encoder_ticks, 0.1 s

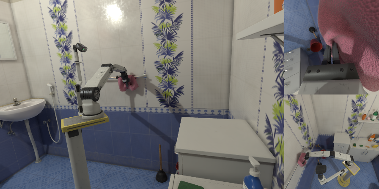R joints -51 59 42 -4 52 97, 571 546 368, 33 32 -89, 63 63 46, 4. Camera -26 -993 625, 43 88 -22, 89 -46 -7
1473,2723,2523,2005,2641,3155,4

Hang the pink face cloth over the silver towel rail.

1473,2723,2523,2005,2641,3155,44
